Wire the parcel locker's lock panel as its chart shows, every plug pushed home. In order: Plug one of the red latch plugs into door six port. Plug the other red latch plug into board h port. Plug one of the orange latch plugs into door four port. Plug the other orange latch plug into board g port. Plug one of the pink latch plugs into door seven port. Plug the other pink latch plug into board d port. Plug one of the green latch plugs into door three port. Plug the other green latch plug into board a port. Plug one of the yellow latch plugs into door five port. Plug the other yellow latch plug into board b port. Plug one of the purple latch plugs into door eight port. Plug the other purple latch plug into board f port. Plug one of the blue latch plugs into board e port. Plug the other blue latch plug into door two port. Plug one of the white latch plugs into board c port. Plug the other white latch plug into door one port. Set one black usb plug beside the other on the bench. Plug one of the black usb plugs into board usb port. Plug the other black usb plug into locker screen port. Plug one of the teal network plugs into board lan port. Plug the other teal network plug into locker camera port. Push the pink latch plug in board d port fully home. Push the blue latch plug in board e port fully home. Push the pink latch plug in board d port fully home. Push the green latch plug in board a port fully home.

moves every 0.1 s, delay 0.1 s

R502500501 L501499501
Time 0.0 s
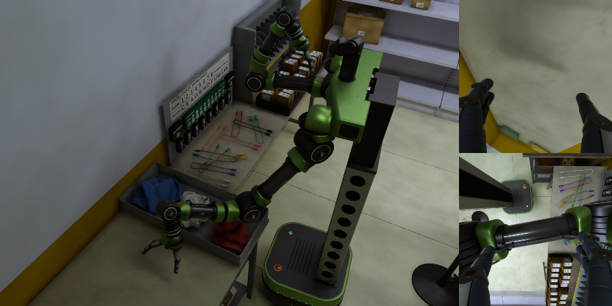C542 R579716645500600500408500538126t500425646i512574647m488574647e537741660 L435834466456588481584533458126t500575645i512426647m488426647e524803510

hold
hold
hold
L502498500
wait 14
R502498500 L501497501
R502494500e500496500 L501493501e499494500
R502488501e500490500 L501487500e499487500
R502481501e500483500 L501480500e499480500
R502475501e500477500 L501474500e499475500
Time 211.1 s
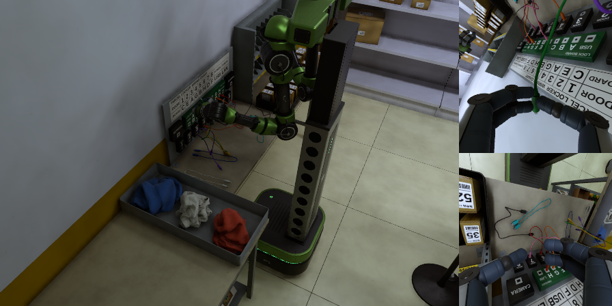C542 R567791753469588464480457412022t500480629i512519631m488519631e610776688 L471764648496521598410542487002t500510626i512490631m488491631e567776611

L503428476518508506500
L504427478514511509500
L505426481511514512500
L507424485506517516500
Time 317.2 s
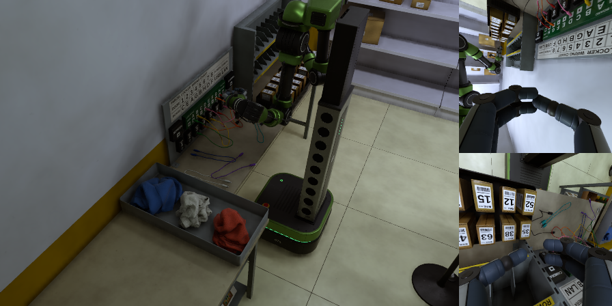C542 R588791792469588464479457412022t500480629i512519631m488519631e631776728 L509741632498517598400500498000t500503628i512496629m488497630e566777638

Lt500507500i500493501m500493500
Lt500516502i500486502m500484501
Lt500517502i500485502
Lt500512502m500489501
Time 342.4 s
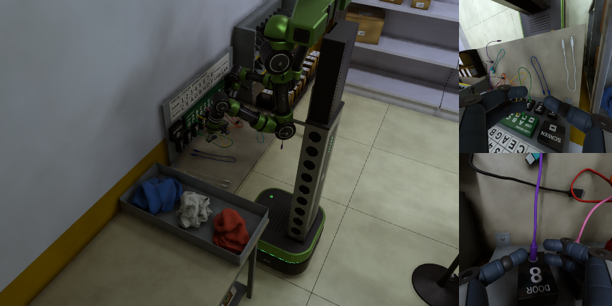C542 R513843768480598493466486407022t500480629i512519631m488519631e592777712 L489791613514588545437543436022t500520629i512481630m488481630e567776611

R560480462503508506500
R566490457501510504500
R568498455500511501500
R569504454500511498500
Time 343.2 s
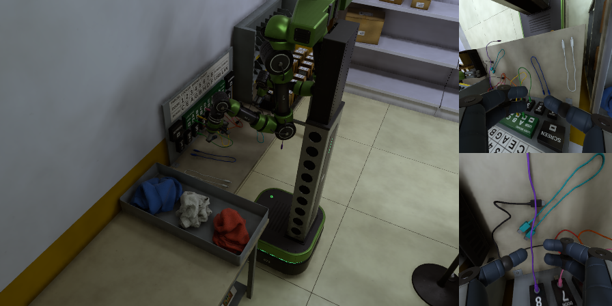C542 R553841742478598499448488415022t500480629i512519631m488519631e635771691 L490791613513588546437543436022t500520629i512481630m488481630e567776611

R560523458499498489500
R550529465499494488500
R539533474499493488500
R525533483499495491500
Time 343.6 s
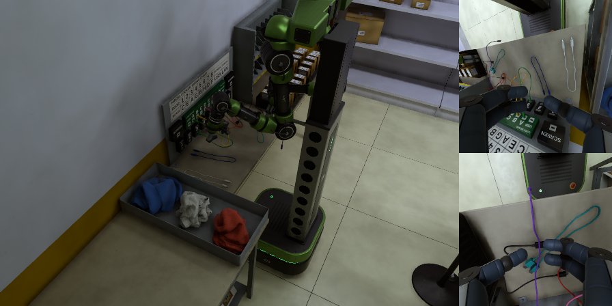C542 R573850728492600498450495414022t500480629i512519631m488519631e648766694 L490791612513588546437543436022t500520629i512481630m488481630e567776611

R514529490
R506518495
R503509498500499499500
hold
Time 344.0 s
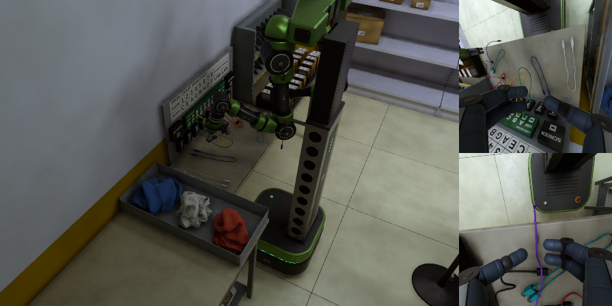C542 R577857726496600498452496413022t500480629i512519631m488519631e648766697 L490791613513588546437543436022t500520629i512481630m488481630e567776611

hold
hold
R499509499t500501501i500498500m500498500
R499518498t500501499i500498499m500499499
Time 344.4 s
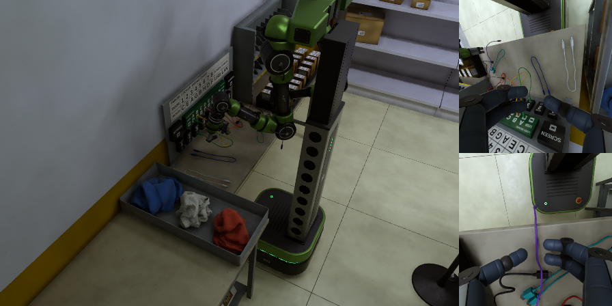C542 R577858725497600498452497412021t500480629i512519631m488519631e648767697 L490791613513588546437543436022t500520629i512481630m488481630e567776611

R499523498t500505498i500496498m500496498
R500523499t500501500i500499500m500499500
R500518499t500504498i500497499m500497499
R500512499t500501501i500499501m500499501
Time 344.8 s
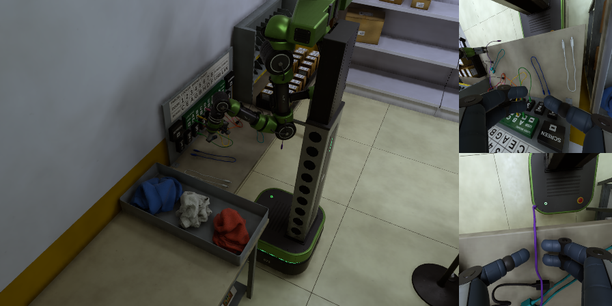C542 R577866725497600498452497412015t500484628i512516630m488516630e645768698 L490791613513588546437543436022t500520629i512481630m488481630e567776611

R500507500t500503499i500498499m500498499
R500503500t500500502i500499501m500499501
Rt500502499i500498499m500498499
Rt500502501i500497501m500497501
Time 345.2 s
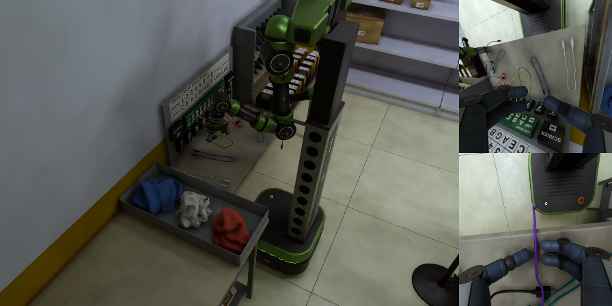C542 R577867725497600498452497412012t500485628i512514630m488514630e644769698 L490791613513588546437543436022t500520629i512481630m488481630e567776611

Rt500504501i500496501m500496501
Ri500496501m500496501
Rt500504500i500495500m500495500
Rt500505500i500495500m500495500
Rt500505500i500495500m500495500
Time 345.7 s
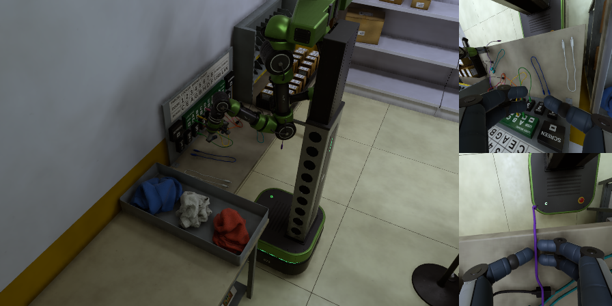C542 R577867725497600498452497412001t500490629i512509631m488509631e644769698 L490791613513588546437543436022t500520629i512481630m488481630e567776611

Rt500505500i500495500m500495500
Rt500505500i500494500m500495500
Rt500506499i500494499m500494499
Rt500501499i500494499m500494499
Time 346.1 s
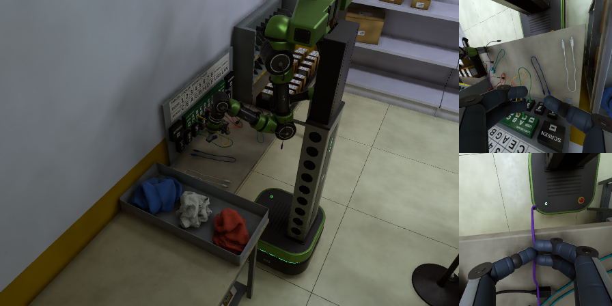C542 R577867725497600498452497412000t500493631i512505632m488506632e644769698 L490791613513588546437543436022t500520629i512481630m488481630e567776611

Rt500506496i500495497m500495497
Rt500511493i500492495m500492495
Rt500515490i500491493m500490493
hold
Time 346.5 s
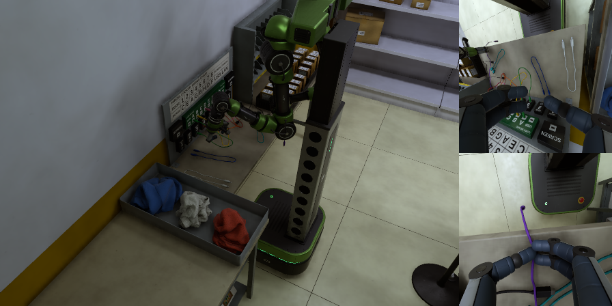C542 R577867725497600498452497412000t500494631i512503631m488504632e644769698 L490791613513588546437543436022t500520629i512481630m488481630e567776611

hold
Rm500491494
R500497500500501500500t500512491
R500491500500502500500
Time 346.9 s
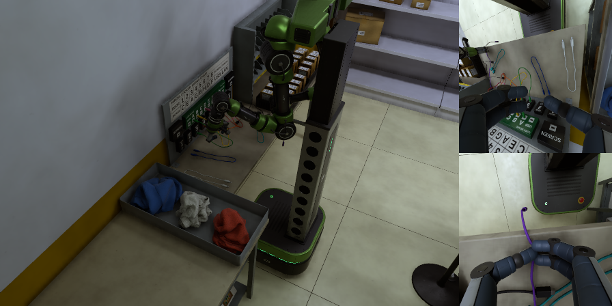C542 R577867725497600498452497412000t500494630i512503631m488504631e644769698 L490791613513588546437543436022t500520629i512481630m488481630e567776611

R500482499500503500500
R499471499500504500500
R499462498499506500500
R498455498497509501500
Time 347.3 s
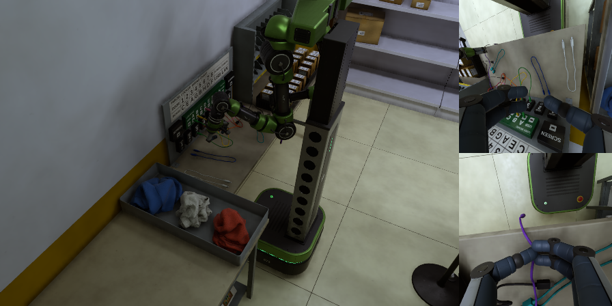C542 R576859725497600498448496415000t500495630i512503631m488504631e647767698 L490791613513588546437543436022t500520629i512481630m488481630e567776611

R497451498495511502500
R496450498492513503500
R494450497491514504500
R491452495491516506500
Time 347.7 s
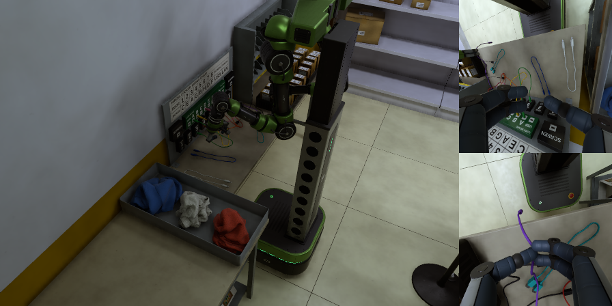C542 R575845724494600492439490422000t500495630i512503631m488504631e648766692 L490791613513588546437543436022t500520629i512481630m488481630e567776611

R487455492492519508500
R483460488493522511500
R480466487494522512500
R482474488495520511500
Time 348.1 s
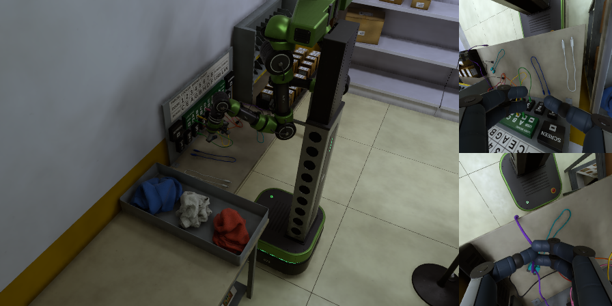C542 R569829721479597487423475441000t500495630i512503631m488504631e649765689 L490791613513588546437543436022t500520629i512481630m488481630e567776611

R486481491496515509500
R492489494
R496495497499504503500
hold
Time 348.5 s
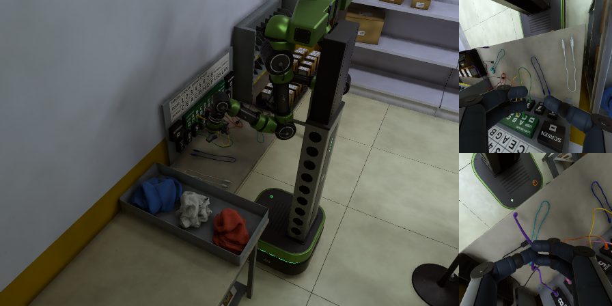C542 R566824718470594487419467452000t500495630i512503631m488504631e650764690 L490791613513588546437543436022t500520629i512481630m488481630e567776611

hold
hold
hold
hold
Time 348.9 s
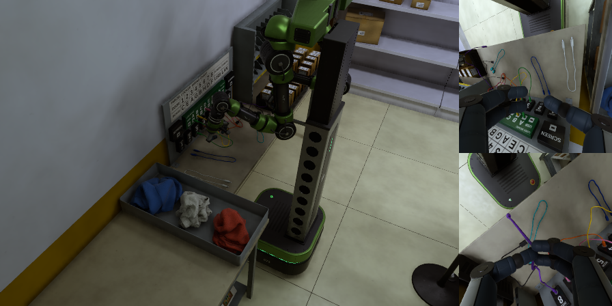C542 R565824718469594487418467452000t500495630i512503631m488504631e650764690 L490791613513588546437543436022t500520629i512481630m488481630e567776611

hold
hold
hold
hold
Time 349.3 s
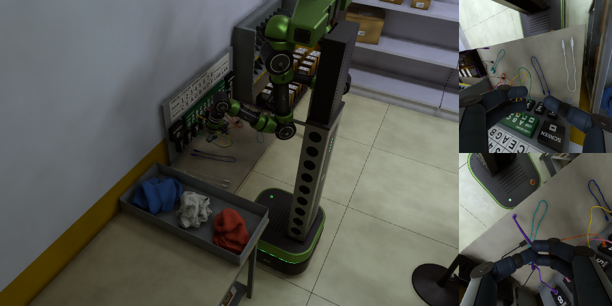C542 R565824718469594487419467452000t500495630i512503631m488504631e650764690 L490791613513588546437543436022t500520629i512481630m488481630e567776611

hold
hold
hold
hold
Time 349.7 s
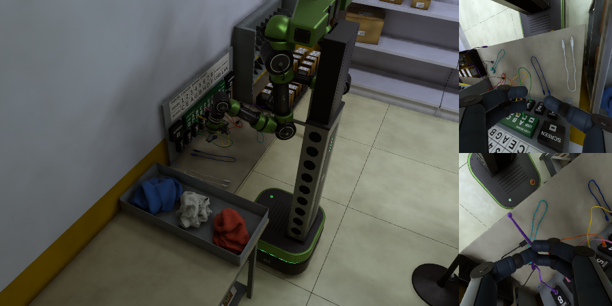C542 R565824718469594487419467452000t500495630i512503631m488504631e650764690 L490791613513588546437543436022t500520629i512481630m488481630e567776611

hold
hold
hold
hold
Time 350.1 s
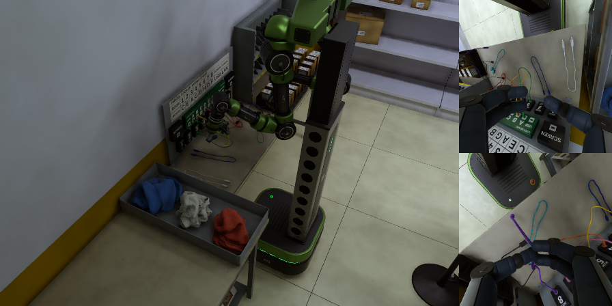C542 R565824718469594487419467452000t500495630i512503631m488504631e650764690 L490791613513588546437543436022t500520629i512481630m488481630e567776611

hold
hold
hold
hold
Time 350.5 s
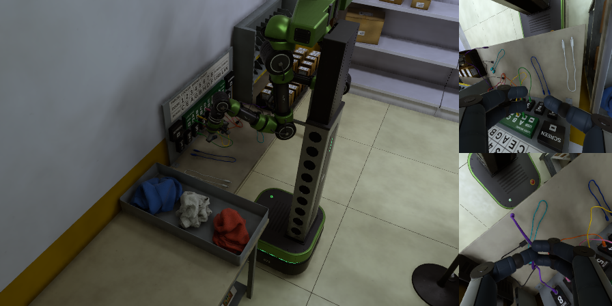C542 R565824718469594487419467452000t500495630i512503631m488504631e650764690 L490791613513588546437543436022t500520629i512481630m488481630e567776611

hold
hold
hold
hold
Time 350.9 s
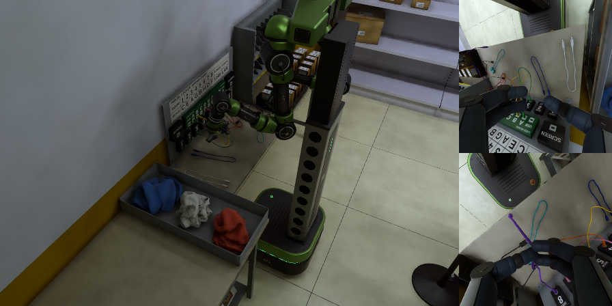C542 R565824718469594487419467452000t500495630i512503631m488504631e650764690 L490791613513588546437543436022t500520629i512481630m488481630e567776611

hold
hold
hold
hold
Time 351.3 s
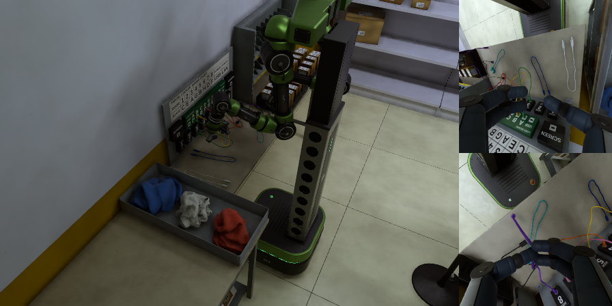C542 R565824718469594487419467452000t500495630i512503631m488504631e650764690 L490791613513588546437543436022t500520629i512481630m488481630e567776611

hold
hold
hold
hold
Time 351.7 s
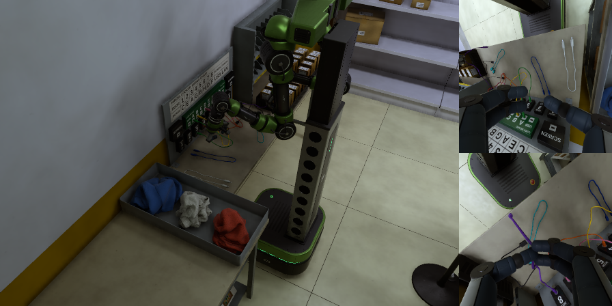C542 R565824718469594487419467452000t500495630i512503631m488504631e650764690 L490791613513588546437543436022t500520629i512481630m488481630e567776611

hold
hold
R497500497498506501500
R493500494495513502500
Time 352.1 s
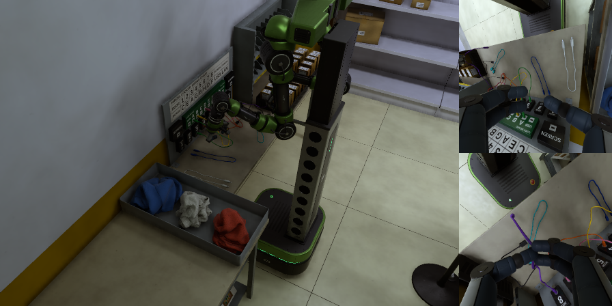C542 R565824718469594487418467453000t500495630i512503631m488504631e650764690 L490791613513588546437543436022t500520629i512481630m488481630e567776611

R487500490491523503500
R482500486488530504500
R478500484486535505500
R476500482485537505500
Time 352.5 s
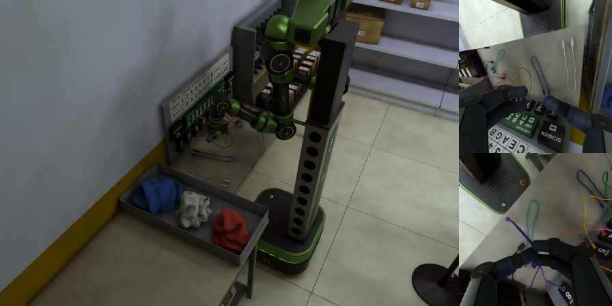C542 R561825715462592487411460479000t500495630i512503631m488504631e647766690 L490791613513588546437543436022t500520629i512481630m488481630e567776611

R476500482484538504500
R477501482482538503500
R477503484480538501500
R477504485478537498500
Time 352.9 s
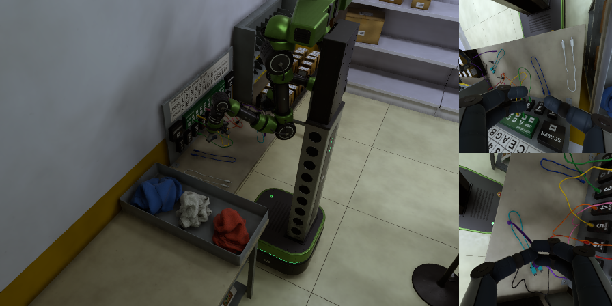C542 R552825709453588489413457525000t500495630i512503631m488504631e644768690 L490791613513588546437543436022t500520629i512481630m488481630e567776611

R477505486476536497500
R477505486475535496500
R478506486474535497500
R481510487476533497500
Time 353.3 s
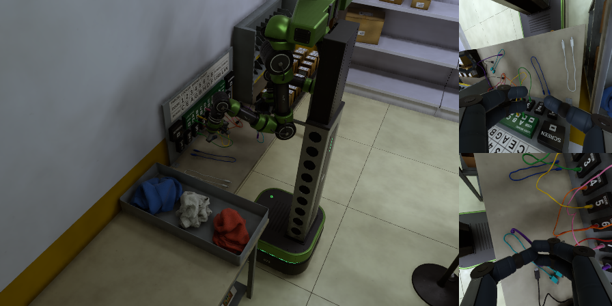C542 R545827704451586486432472567000t500495630i512503631m488504631e639770690 L490791613513588546437543436022t500520629i512481630m488481630e567776611

R489521490485524497500
R496533493495514496500
R503543496503505495500
R507547500507500494500
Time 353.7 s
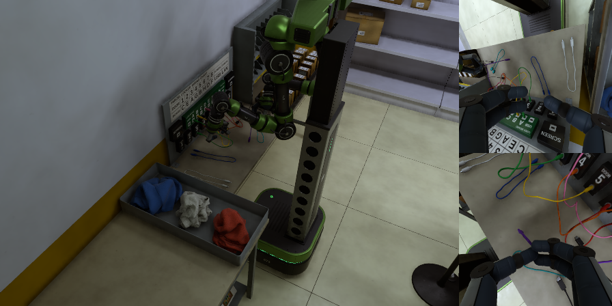C542 R541834701451586486451486586000t500495630i512503631m488504631e638770691 L490791613513588546437543436022t500520629i512481630m488481630e567776611

R509548504510497492500
R510548507512495490500
R510546509514494487500
R510544510514494485500
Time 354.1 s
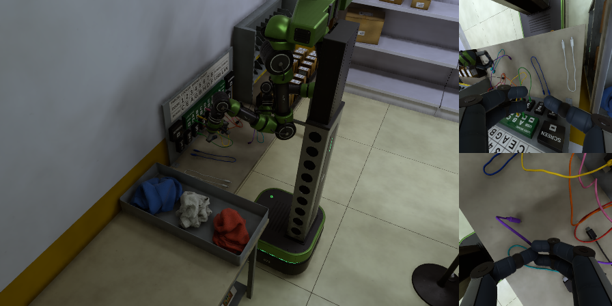C542 R544852703462592496446481582000t500495630i512503631m488504631e635772696 L490791613513588546437543436022t500520629i512481630m488481630e567776611

R508536510512494486500
R506528509510495487500
R504517506
hold
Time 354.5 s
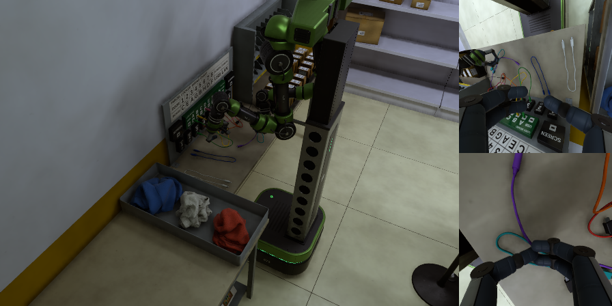C542 R546862706474597505439480576000t500495630i512503631m488504631e628775700 L490791613513588546437543436022t500520629i512481630m488481630e567776611

hold
hold
hold
R502501499502492498500
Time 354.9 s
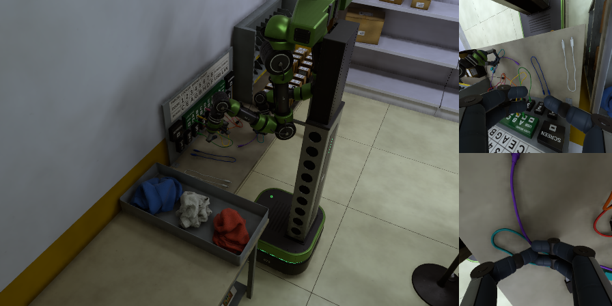C542 R547863706477597506438480576000t500495630i512503631m488504631e628775700 L490791613513588546437543436022t500520629i512481630m488481630e567776611

R504502499504484497500
R506502499506477496500
R506502499506476495500i500492495
R505501499504483496500t500503495i500500498m500499497
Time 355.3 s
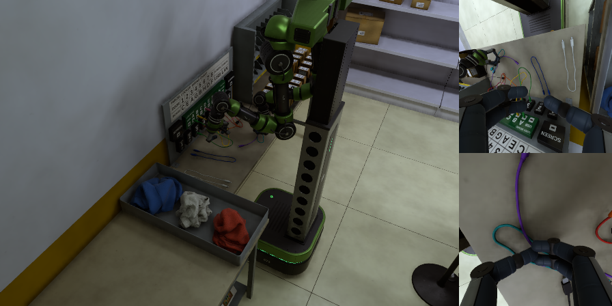C542 R548864706478597507425479562000t500495630i512503631m488504631e626775702 L490791613513588546437543436022t500520629i512481630m488481630e567776611

Rt500487499i500515500m500513499
R501500500501496499500t500476500i500522500m500525500
Rt500476501m500524500
Rt500483500i500517500m500517500
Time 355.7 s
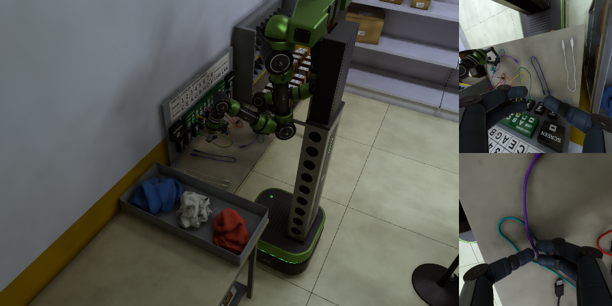C542 R549864706480598507417480553021t500480629i512517630m488519631e625775703 L490791613513588546437543436022t500520629i512481630m488481630e567776611

Rt500493500
Ri500506500
R501499500
R501495500
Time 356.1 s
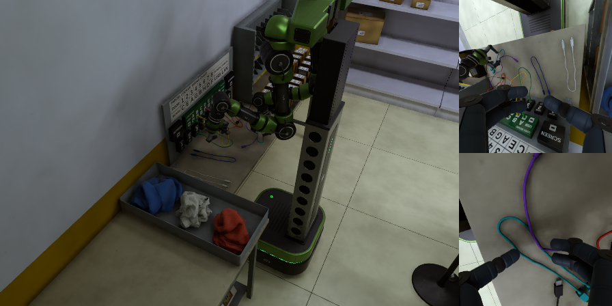C542 R549864706481598507417480552044t500469629i512530630m488530630e625775703 L490791613513588546437543436022t500520629i512481630m488481630e567776611

R501489499
R499481499501501502500
R498473498502501504500
R496467495504500507500
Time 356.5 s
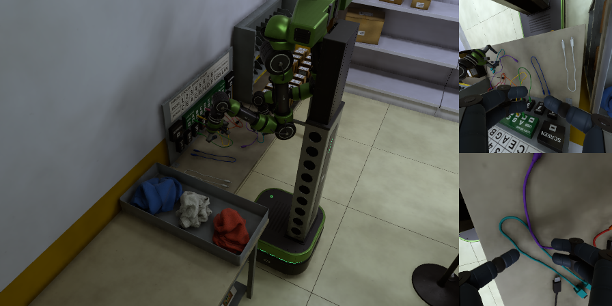C542 R548859706479597508418478553044t500469630i512530630m488530630e627775703 L490791613513588546437543436022t500520629i512481630m488481630e567776611

R494463493505500508500
R493468493504500508500
R494476494503501507500
R496486496
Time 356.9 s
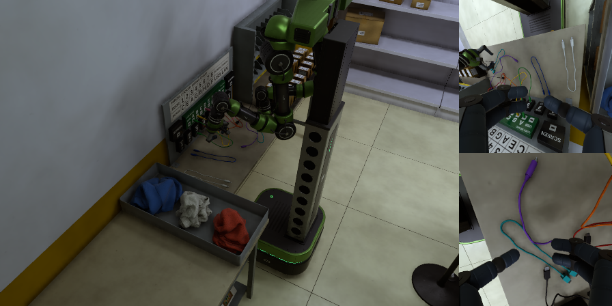C542 R546849704471595513420469552044t500469630i512530630m488530630e633773705 L490791613513588546437543436022t500520629i512481630m488481630e567776611

hold
hold
hold
hold
